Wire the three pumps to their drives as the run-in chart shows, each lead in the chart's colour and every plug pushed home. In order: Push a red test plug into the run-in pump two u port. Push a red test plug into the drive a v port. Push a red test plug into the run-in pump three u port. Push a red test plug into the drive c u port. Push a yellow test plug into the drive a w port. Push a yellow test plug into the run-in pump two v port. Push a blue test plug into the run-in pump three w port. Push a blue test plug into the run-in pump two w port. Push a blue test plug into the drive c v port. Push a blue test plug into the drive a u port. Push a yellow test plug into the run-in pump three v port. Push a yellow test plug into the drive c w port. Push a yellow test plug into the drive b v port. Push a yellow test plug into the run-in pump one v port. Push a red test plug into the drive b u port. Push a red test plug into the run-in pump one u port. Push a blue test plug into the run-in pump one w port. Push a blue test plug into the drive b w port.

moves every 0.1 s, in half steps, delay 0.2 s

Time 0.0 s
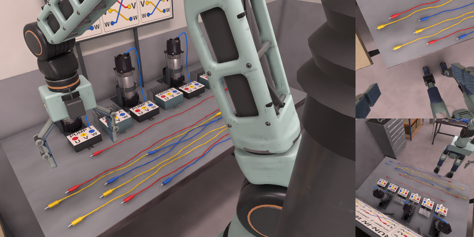C534 R437610376501600499583500556138e501500332

hold
B500499500
B502496501
B503492501
B505488502
B506484502
B508480503
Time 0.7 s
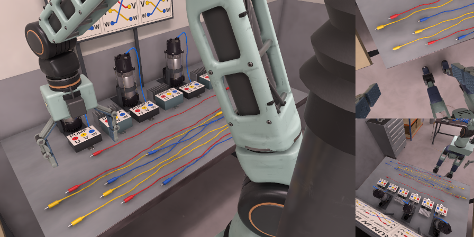C534 R438610377501600500583500556138e502500333

B509476503
B510473504
B511471504
B512469504
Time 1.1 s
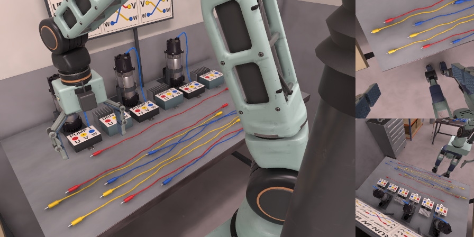C534 R442610384501600500582500557138e507500340

B513466505
B514464505
B514463505
B514463505
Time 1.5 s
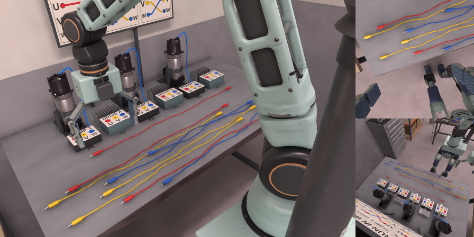C534 R450610395501600499581500558138e515500352

B515461506
B515462506
B514462505
B514463505
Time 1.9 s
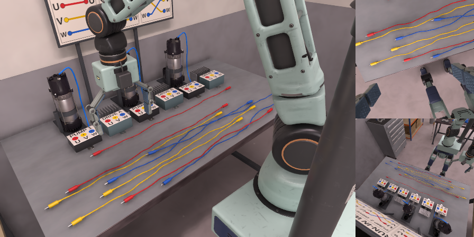C534 R458610408501600500580500559138e524500366

B514464505
B514466505
B512468505
B511470504
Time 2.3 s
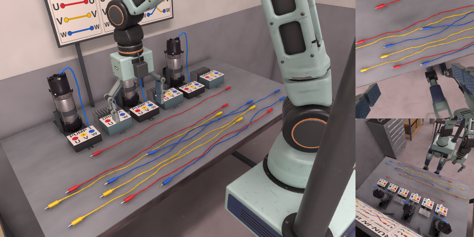C534 R467610421501600499579500561138e533500380

B510473504
B509476503
B508480503
B507484502
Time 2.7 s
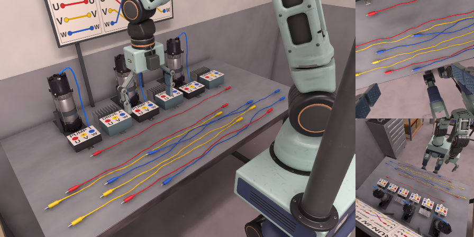C534 R473610431501600499579500562138e541500392

B505487502
B503491501
B502495501
hold
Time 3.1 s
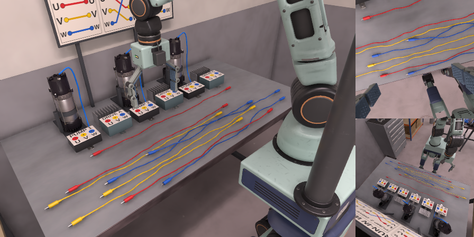C534 R477610438501600499578500562138e544500399

hold
hold
hold
hold
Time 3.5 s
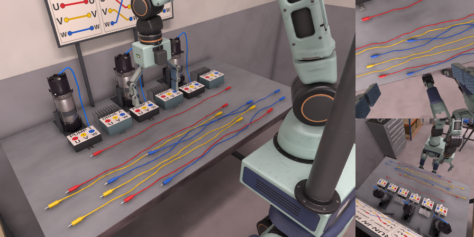C534 R477610439501600499578500562138e545500400

R500502500
R500510500e500510500
R500524500e500524500
R500536500e500536500
R500544500e498542501
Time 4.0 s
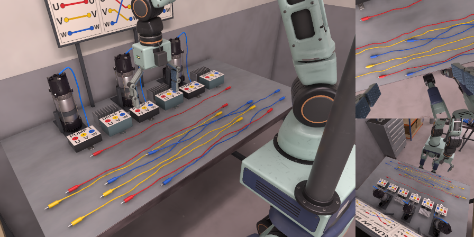C534 R478612439501600500578500562138e545501400

R500552500e496544501
R500548500e498542501
R500540500e500540500
R500538500e502540499
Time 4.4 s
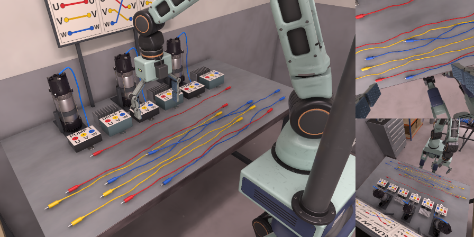C534 R478622439501600499578500562138e544509400

R500540500e500540500
R500540500e500540500
R500540500e500540500
R500540500e500540500
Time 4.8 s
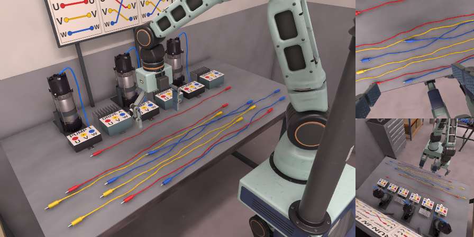C534 R478631439501600499578500562138e544518400

R500540500e500540500
R500538500e502540499
R500540500e500540500
R500538500e500540500
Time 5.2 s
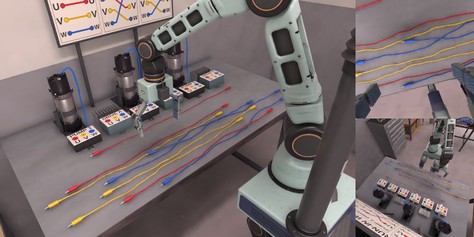C534 R478639439501600499578500562138e544527400

R500538500e500540500
R500534500e502540499
R500526500e506538498
R500512500
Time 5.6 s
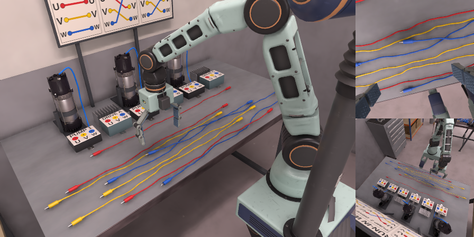C534 R478648439501600499578500562138e544535400

hold
hold
hold
hold
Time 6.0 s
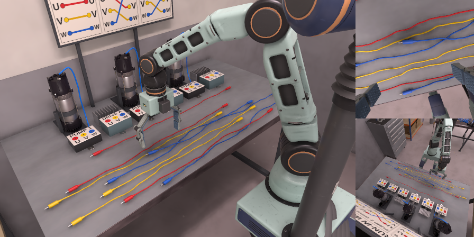C534 R478650439501600500578500562138e545540400

R516500528499496498460
R534500563500490494460
R548500593499476485460
R558500609499466477460
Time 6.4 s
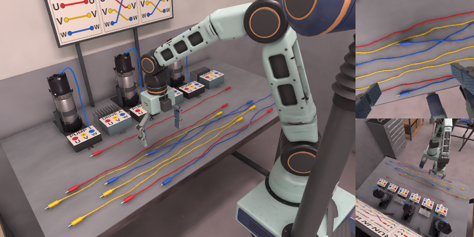C534 R480650443502600499577499564132e545540400

R563500618497460473460
R563500618497460473460
R564498620499458473460
R564500620499458473460
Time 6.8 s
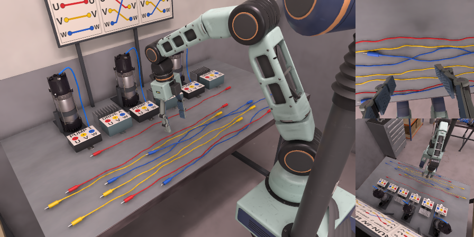C534 R492650466518598500557490582077e539544409

R563500618499458473468
R562500616500460475500
R563498618500458475500
R565498619499458473500
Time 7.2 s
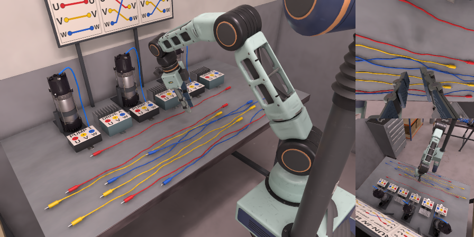C534 R506650492535593506527484595023e533552422

R562500616500458475500
R564502620500458475500
R565506619500458475500
R562514616500458475500
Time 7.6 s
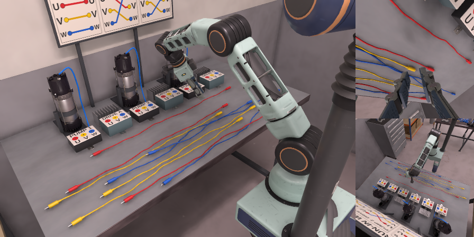C534 R520649517549586517493485599024e530560433

R562522616502456474500
R562532614502456474500
R560540609500458475500
R557548605501460477500
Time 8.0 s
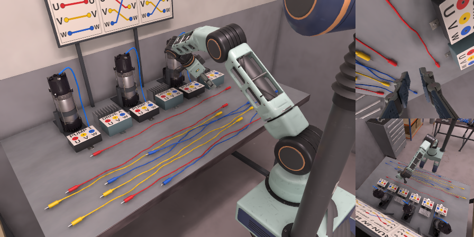C534 R534653542557576532461491592024e530570444

R546546588501468483500
R534538564501480489500
R516522535503490495500
R502508512
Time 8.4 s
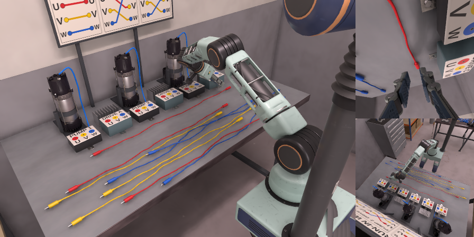C534 R546663563558568544439501579024e532580454

hold
hold
hold
hold
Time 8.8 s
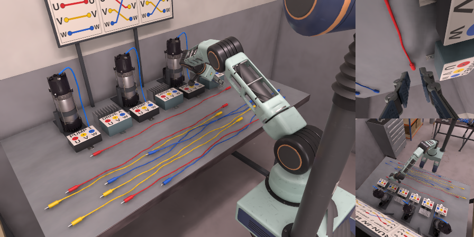C534 R547665566558567547437500577024e533583456

R513506508
R529512518
R542518524500502500500
R541522526501502502500
R530524520501502502500
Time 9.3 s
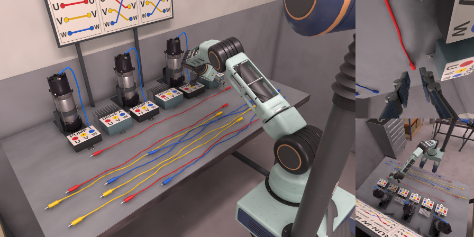C534 R550666567558567547437500578024e534584458

R516520509
R503510501
R500504500
hold
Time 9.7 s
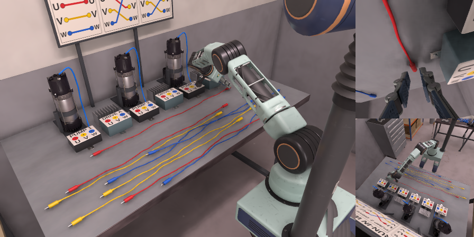C534 R557671571558567546438500579023e537588461

hold
R500502500
R500506500
R500508500
R500508500
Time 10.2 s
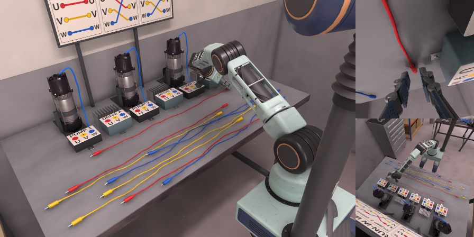C534 R557671571558567546438500578024e536588461

R500508500
R500510500
R500510500
R500510500
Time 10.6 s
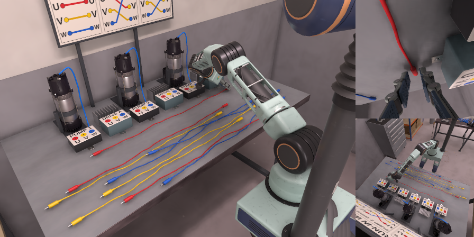C534 R557673571558567546438500578024e536589462

R500510500
R500510500
R500500500
hold
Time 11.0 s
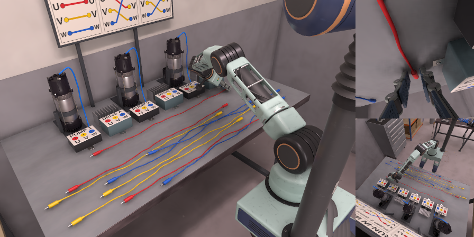C534 R557675571558567546438500578024e536590462

hold
hold
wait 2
R503502503
R506504506499500498476
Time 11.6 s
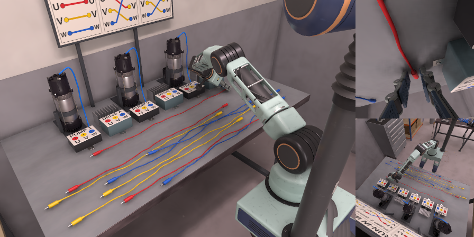C534 R557675571558567546438500578024e536590462

hold
hold
hold
hold
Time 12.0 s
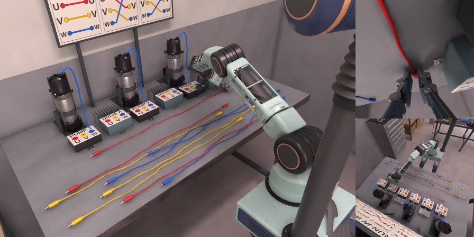C534 R558675572559567546438501579012e536591463

hold
hold
hold
R490474495501502502500
R478442484499502504500
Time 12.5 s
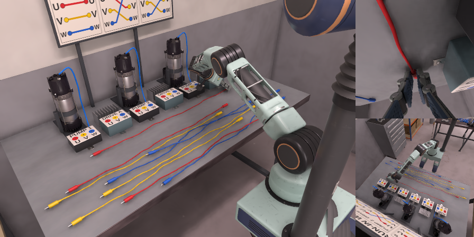C534 R558675572559567546438500578011e536591463

R459416465500508513500
R443412450501516521500
R425432434501520527500
R413456422501520529500
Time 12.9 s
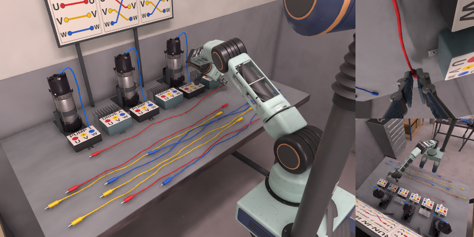C534 R553665569557569545440497580010e536583459

R406476416501520529500
R403484412500522532500
R405488412500522532500
R405488412500522532500
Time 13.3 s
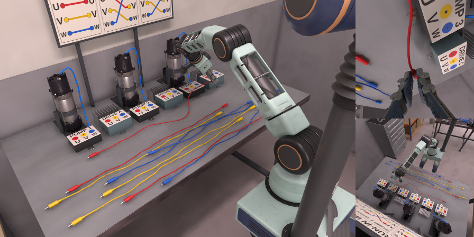C534 R535653553547579539453484587011e535570449

R405488412500522532500
R404488410501522534500
R408490409500520532500
R406488409500522532500
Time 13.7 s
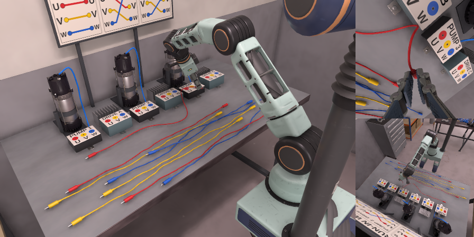C534 R514650534534588534473474593011e534561438

R409490410500522532500
R409490410500520532500
R411488410502520531500
R411488410502520531500
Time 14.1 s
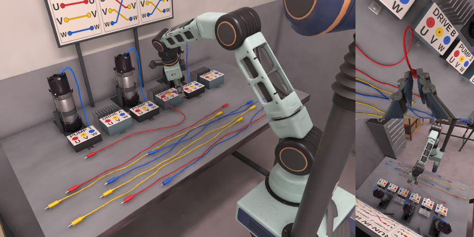C534 R494648514517593531495469595011e535554428

R411490410500520532500
R411492410500520532500
R410492408500520532500
R409492406503520533500
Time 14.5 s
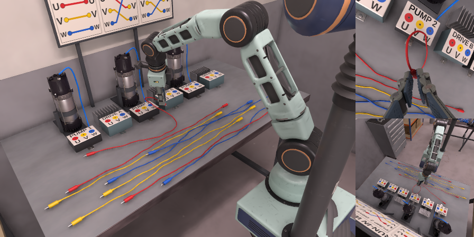C534 R475646494500595532517469593011e536548417

R411490410502520531500
R414490421500520532500
R437484483500520532500
R466476549502520531500
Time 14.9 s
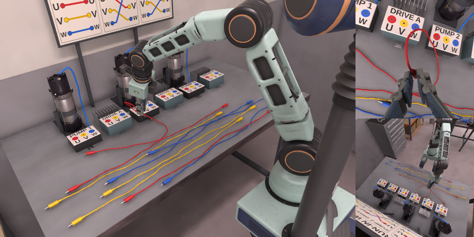C534 R455644474483592535538474589011e536545407

R501476597502520531500
R528480615502518531500
R533488624502518531500
R522502623503520528500
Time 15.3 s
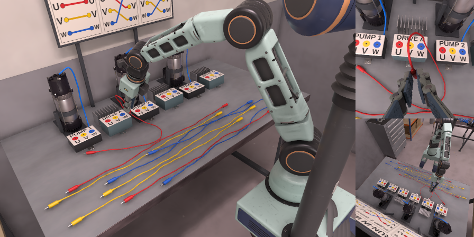C534 R447640480469587539556483581011e536545408

R499540604505520526500
R483572575504516524500
R485584543503510516500
R497574516
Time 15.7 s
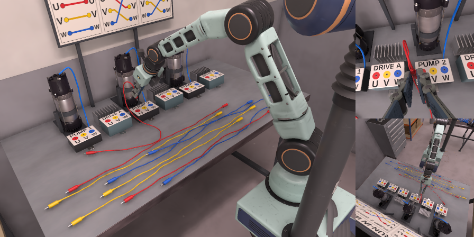C534 R451642505457578545570496572011e538548418

R500544500
hold
hold
hold
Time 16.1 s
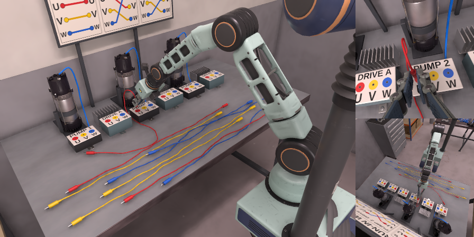C534 R449656511454574549573500568011e532554425

hold
hold
hold
R503502501499500503500
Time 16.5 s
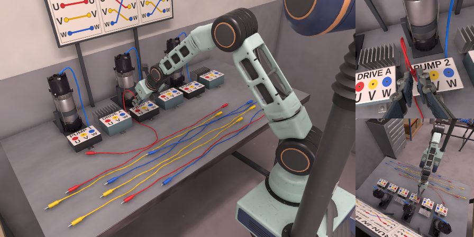C534 R449656510454575548573500568011e532554425

R506502506497500505500
R504504507
R503506503499500503500
R500510500
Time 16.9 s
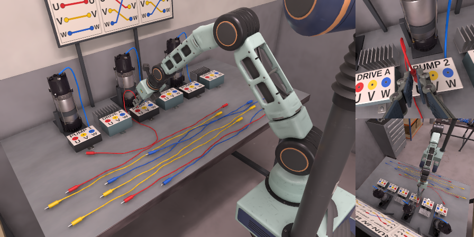C534 R450657511453574548573502568011e533554426

R500512500
R500512500
R500510500
R501512497
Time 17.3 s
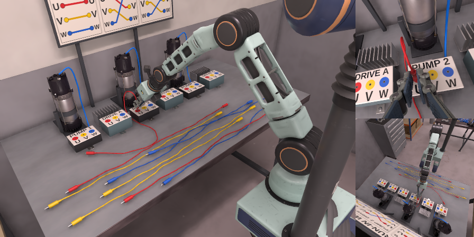C534 R450659511452574548573503568011e534555428

R501514497
R501516497
R501518497
R503520497
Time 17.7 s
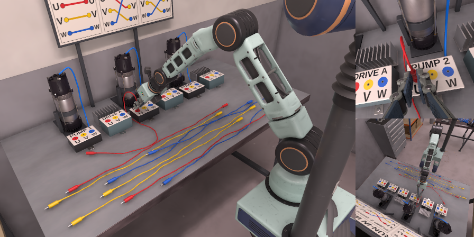C534 R450660512452573548573503568011e533555428

R503520495
R503526495
R503530495
R504534494
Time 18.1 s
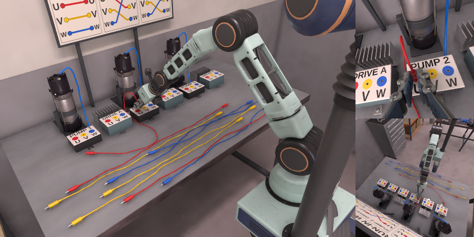C534 R450661511451572549573503568011e533556429

R504538494
R504542494
R497504503500500500500
hold
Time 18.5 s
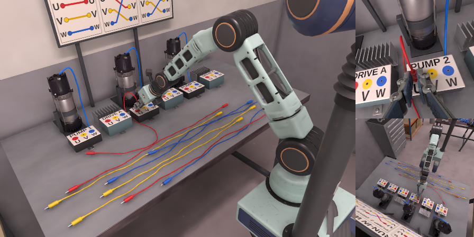C534 R450661511450571550573503568011e532556429

hold
hold
hold
hold
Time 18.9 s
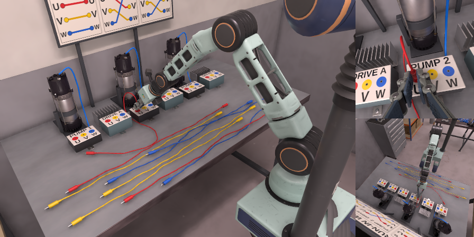C534 R450661512450571550573503568011e533556429

R500506500
R500510500
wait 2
R500512500
R502516499
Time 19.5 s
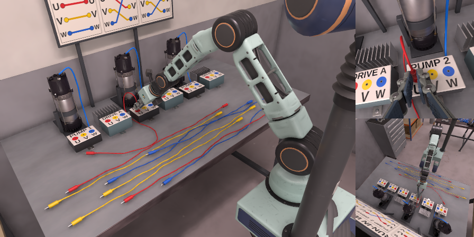C534 R450661512450570550573503568011e533556429

R501522497
R501526497497500497500
R503530497
R503534497
R505532496
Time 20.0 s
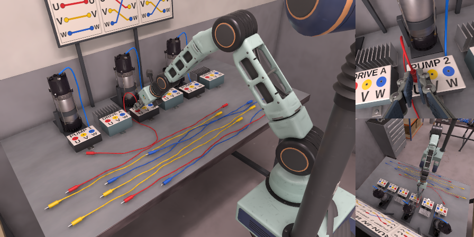C534 R450662512449569551573503568011e532556429

R505536496
R504540494
R506544494
R506550494
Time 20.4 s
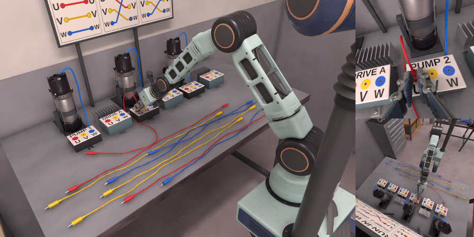C534 R450663512448568552573503568011e532557429

R497504503499500498500
hold
R497504503497500499500
hold
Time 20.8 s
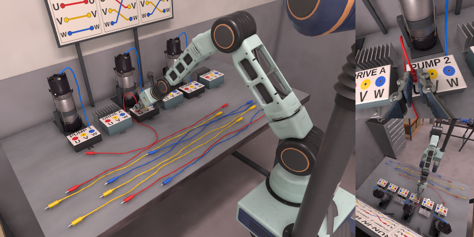C534 R450663512448567553573503568011e532556429

hold
hold
R498508501
R498512501
hold
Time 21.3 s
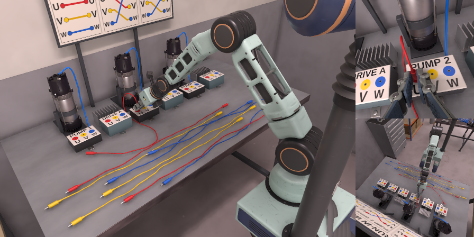C534 R450663512448568552573503568011e532556429

hold
R498502501
hold
R498502501500500500500
